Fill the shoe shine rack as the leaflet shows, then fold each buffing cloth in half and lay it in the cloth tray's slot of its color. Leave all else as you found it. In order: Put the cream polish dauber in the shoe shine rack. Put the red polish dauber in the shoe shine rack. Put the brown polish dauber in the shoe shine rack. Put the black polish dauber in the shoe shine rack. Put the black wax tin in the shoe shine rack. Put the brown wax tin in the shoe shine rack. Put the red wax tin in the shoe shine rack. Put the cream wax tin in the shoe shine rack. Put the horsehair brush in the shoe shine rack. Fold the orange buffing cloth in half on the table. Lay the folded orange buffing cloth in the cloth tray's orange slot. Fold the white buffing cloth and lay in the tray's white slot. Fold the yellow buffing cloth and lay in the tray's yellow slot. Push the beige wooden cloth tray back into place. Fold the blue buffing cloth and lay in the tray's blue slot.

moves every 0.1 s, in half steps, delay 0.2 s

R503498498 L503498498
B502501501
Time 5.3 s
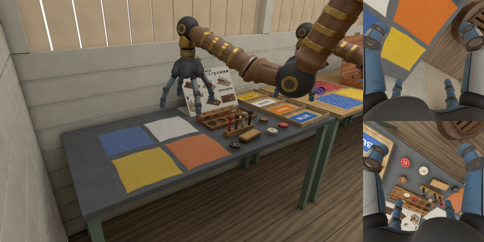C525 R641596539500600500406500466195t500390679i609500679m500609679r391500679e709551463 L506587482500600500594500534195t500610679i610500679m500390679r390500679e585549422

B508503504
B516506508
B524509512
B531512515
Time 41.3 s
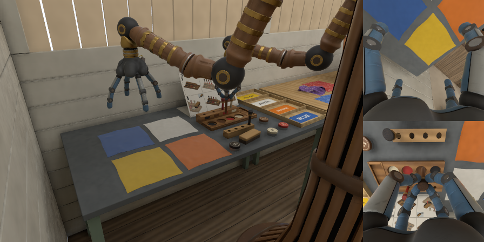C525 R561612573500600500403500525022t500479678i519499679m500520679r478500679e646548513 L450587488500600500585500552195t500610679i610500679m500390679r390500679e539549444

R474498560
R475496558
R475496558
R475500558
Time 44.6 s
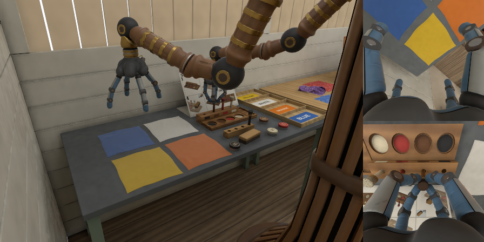C525 R548629598500600500403500525022t500479678i520499679m500520679r478500679e627533533 L450587488500600500585500552195t500610679i610500679m500390679r390500679e539549444

R503508498
R503508498
R503508498
R503508498
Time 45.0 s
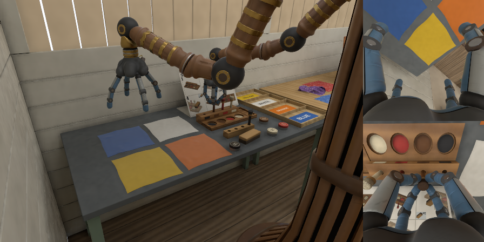C525 R549631598500600500403500525022t500479678i520499679m500520679r479500679e627533534 L450587488500600500585500552195t500610679i610500679m500390679r390500679e539549444

R503498498
hold
hold
hold
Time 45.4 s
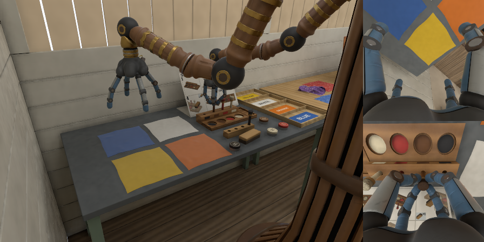C525 R548631598500600500403500525022t500479678i520499679m500520679r479500679e627532534 L450587488500600500585500552195t500610679i610500679m500390679r390500679e539549444

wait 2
Rt500506497i490501495m500490495r511500495
Rt500502499i497500499m500497499r503500499
Rt500499500i501500500m500501500r499500500
Rt500499500i501500500m500501500r499500500
Rt500498500i502500500m500502500r498500500
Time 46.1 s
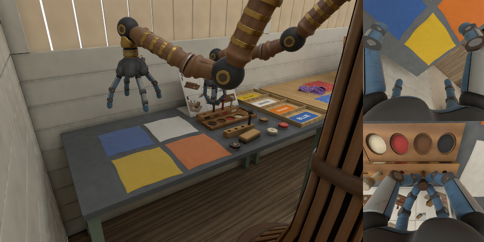C525 R548631598500600500403500525025t500477679i521499680m500522679r477500679e627532534 L450587488500600500585500552195t500610679i610500679m500390679r390500679e539549444

Rt500498500i502500500m500502500r498500500
Rt500494499i508500499m500507499r494500499
Rt500492500i510500499m500509499r492500499
hold
Rt500497501
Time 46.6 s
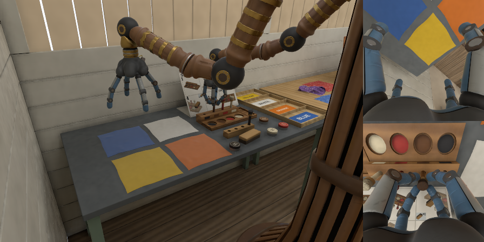C525 R548631598500600500403500525039t500470678i529499679m500529678r471500678e627532534 L450587488500600500585500552195t500610679i610500679m500390679r390500679e539549444

Rr499500501
Ri500501500
hold
hold
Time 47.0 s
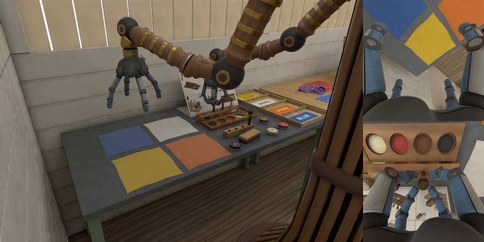C525 R548631598500600500403500525044t500468679i532500679m500532678r468500679e627532534 L450587488500600500585500552195t500610679i610500679m500390679r390500679e539549444

hold
hold
R503496498
hold
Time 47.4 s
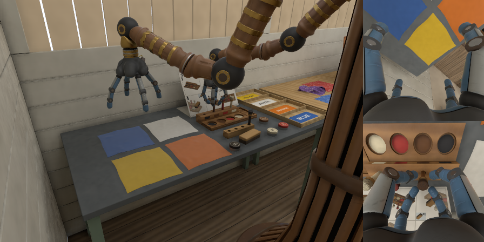C525 R548631598500600500403500525044t500468679i532500679m500532678r468500679e627532534 L450587488500600500585500552195t500610679i610500679m500390679r390500679e539549444

hold
R503496498
R503488498
R503476498
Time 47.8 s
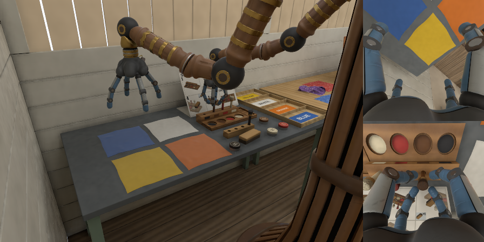C525 R548631598500600500403500525044t500468679i532500679m500532678r468500679e627533534 L450587488500600500585500552195t500610679i610500679m500390679r390500679e539549444

R503462498
R507452496
R517450486
R531458474
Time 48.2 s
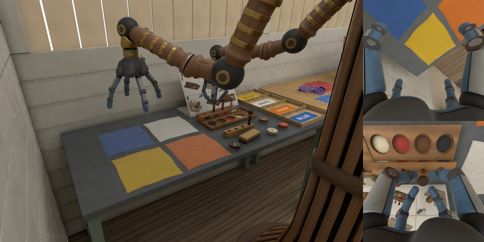C525 R549623598500600501403499525044t500468679i532500679m500532678r468500679e630535532 L450587488500600500585500552195t500610679i610500679m500390679r390500679e539549444

R544476464
R554492456
R559500453
R560500455
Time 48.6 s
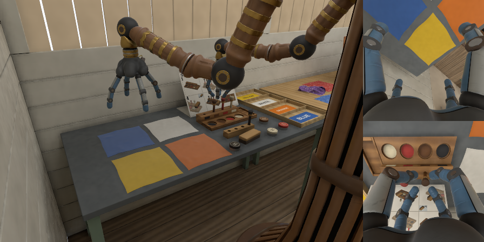C525 R557617590499600501403499525044t500468679i532500679m500532678r468500679e639543524 L450587488500600500585500552195t500610679i610500679m500390679r390500679e539549444

R560502455
R558502456
R558502456
R557502454
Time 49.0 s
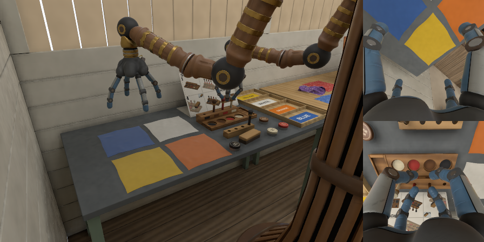C525 R571617579499600501403499525044t500468679i532500679m500532678r468500679e650550513 L450587488500600500585500552195t500610679i610500679m500390679r390500679e539549444

R555500455
R556498457
R556498457
R556500457
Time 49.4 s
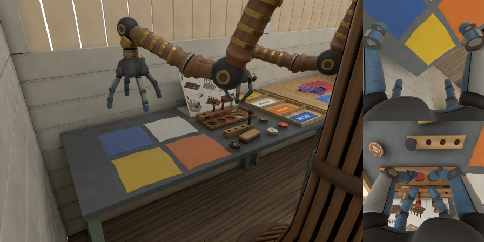C525 R583617570499600501403499525044t500468679i532500679m500532678r468500679e661554502 L450587488500600500585500552195t500610679i610500679m500390679r390500679e539549444

R555506455
R554514456
R540534469
R522552483
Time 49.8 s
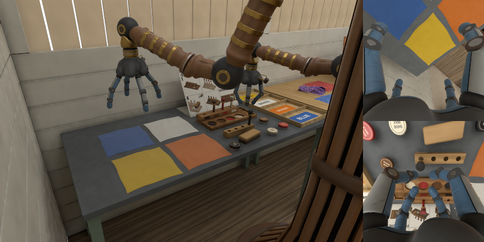C525 R593619561499600501403499525044t500468679i532500679m500532678r468500679e670556490 L450587488500600500585500552195t500610679i610500679m500390679r390500679e539549444

R512554493
R504544500
R502532499
R503520498
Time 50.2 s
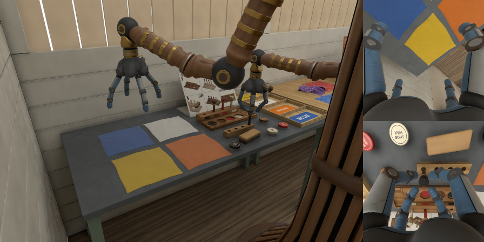C525 R596630559500600500403500525044t500468679i532500679m500532678r468500679e672556488 L450587488500600500585500552195t500610679i610500679m500390679r390500679e539548444

hold
R503500498
hold
hold
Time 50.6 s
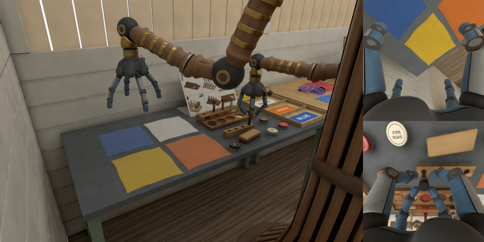C525 R596633559500600500403500525044t500468679i532500679m500532678r468500679e672556487 L450587488500600500585500552195t500610679i610500679m500390679r390500679e539549444

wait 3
R503500501
hold
hold
R502498499
hold
Rt500503500i498500500m500498500r504500499
Rt500505500i496500500m500496500r506500499
Rt500505500i496500500r505500500
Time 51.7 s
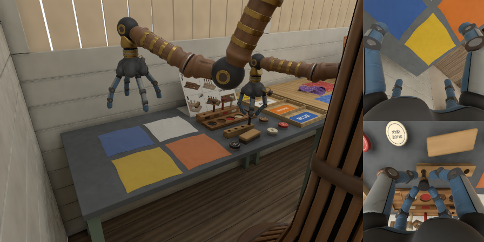C525 R596633559500600500403500525044t500469679i532500679m500532678r469500679e672556488 L450587488500600500585500552195t500610679i610500679m500390679r390500679e539549444

Rt500505500i495500500m500496500r504500500
Rt500505500i495500500m500496500r504500500
Rt500505500i495500500m500496500r505500500
Rt500505500i495500500m500496500r505500500
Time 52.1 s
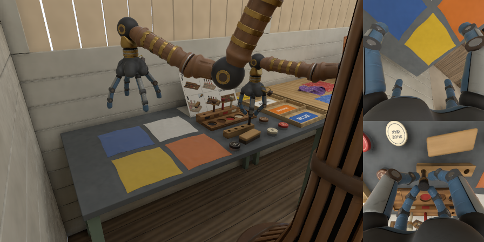C525 R596633559500600500403500525031t500476679i526500679m500527679r475500679e672556488 L450587488500600500585500552195t500610679i610500679m500390679r390500679e539549444

Rt500505500i495500500m500496500r505500500
Rt500505500i495500500m500496500r505500500
Rt500502498i496500498m500497498r504500498
Rt500505496i491499495m500491495r509500495
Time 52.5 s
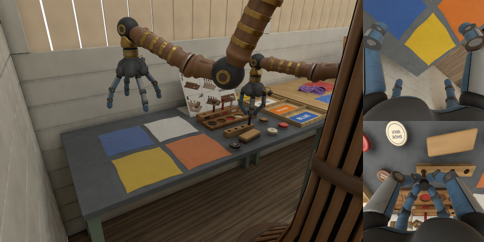C525 R596633559500600500403500525024t500480680i523500680m500524679r479500680e672556488 L450587488500600500585500552195t500610679i610500679m500390679r390500679e539549444

Rt500509494i486499491m500486492r514500491
Rt500510495i485500492m500486493r515500492
hold
Ri486500493
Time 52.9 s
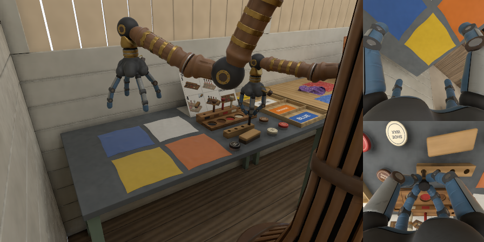C525 R596633559500600500403500525022t500481678i521500678m500523678r480500678e672556488 L450587488500600500585500552195t500610679i610500679m500390679r390500679e539549444

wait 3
R502490499
R502478499
R503464501
R504454500
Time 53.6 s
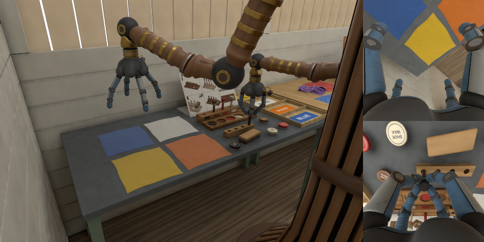C525 R596630559500600501403500525022t500481678i521500678m500523678r480500678e672556487 L450587488500600500585500552195t500610679i610500679m500390679r390500679e539549444

R503444501
R497440502
R483442507
R470450512
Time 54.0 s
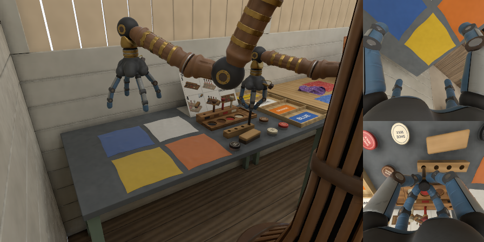C525 R595619559499600501403499525022t500481678i521500678m500523678r480500678e672556488 L450587488500600500585500552195t500610679i610500679m500390679r390500679e539549444

R456468520
R448486527
R447496528
R448498527
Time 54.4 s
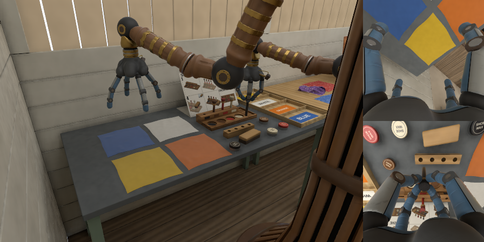C525 R588612563500600501403500525022t500481678i521500678m500523678r480500678e665555496 L450587488500600500585500552195t500610679i610500679m500390679r390500679e539549444

R448498527
R447498528
R446498526
R446498526
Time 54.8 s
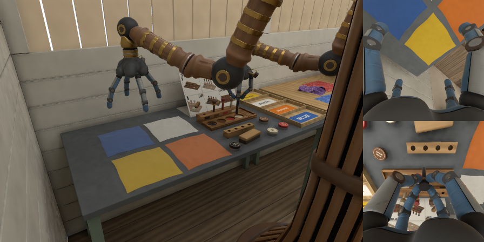C525 R575612569500600500403500525022t500481678i521500678m500523678r480500678e655552506 L450587488500600500585500552195t500610679i610500679m500390679r390500679e539549444

R444498527
R444496527
R446498526
R448498527
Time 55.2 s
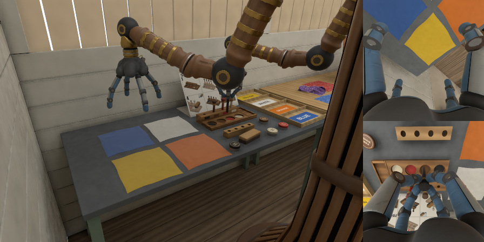C525 R562612575501600500403500525022t500481678i521500678m500523678r480500678e645548515 L450587488500600500585500552195t500610679i610500679m500390679r390500679e539549444

R447498528
R445500528
R444498527
R443496525
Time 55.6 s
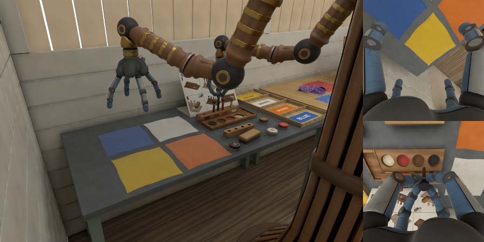C525 R548612582501600500403501525022t500481678i521500678m500523678r480500678e634541524 L450587488500600500585500552195t500610679i610500679m500390679r390500679e539549444

R446500526
R452508525
R469518515
R490526506
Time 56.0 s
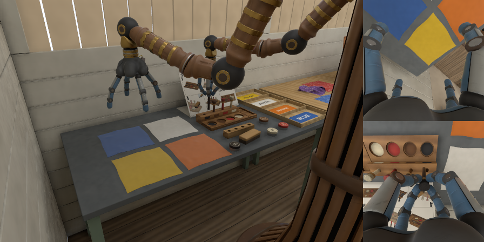C525 R536613588501600500403501525022t500481678i521500678m500523678r480500678e622531531 L450587488500600500585500552195t500610679i610500679m500390679r390500679e539549444

R503524501
R504516500
hold
hold
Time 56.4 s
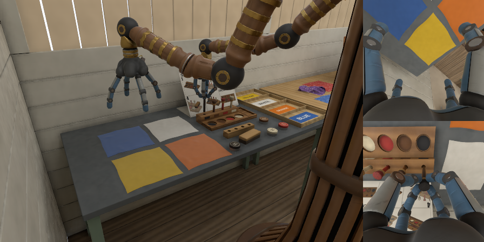C525 R533618589500600500403500525022t500481678i521500678m500523678r480500678e620529532 L450587488500600500585500552195t500610679i610500679m500390679r390500679e539549444

R502498499
hold
hold
hold
hold
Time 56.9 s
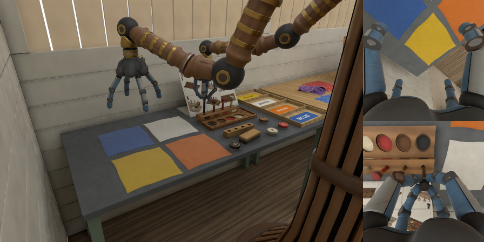C525 R533619589500600500403500525022t500481678i521500678m500523678r480500678e620529532 L450587488500600500585500552195t500610679i610500679m500390679r390500679e539549444

hold
hold
R505496497
hold
R504498500
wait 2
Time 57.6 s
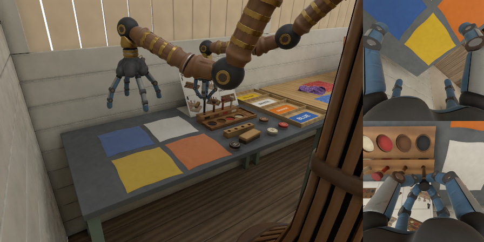C525 R533619589500600500403500525022t500481678i521500678m500523678r480500678e620529532 L450587488500600500585500552195t500610679i610500679m500390679r390500679e539549444

R503498498
R504502500i486501493m499487494r515499492
R506506499
R504508500
R504508500
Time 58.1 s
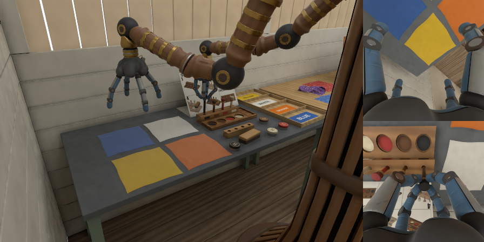C525 R534620589500600500403500525022t500481678i521501678m500523678r480500678e620529532 L450587488500600500585500552195t500610679i610500679m500390679r390500679e539549444

R503508498
R505510497
R503508498
R503508498
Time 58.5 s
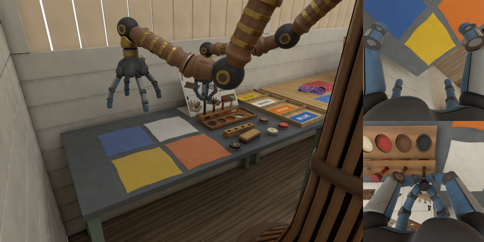C525 R534622589500600500403500525022t500481678i521501678m500523678r480500678e620529532 L450587488500600500585500552195t500610679i610500679m500390679r390500679e539549444

R503508498
R503510498
R502508499
R503508498
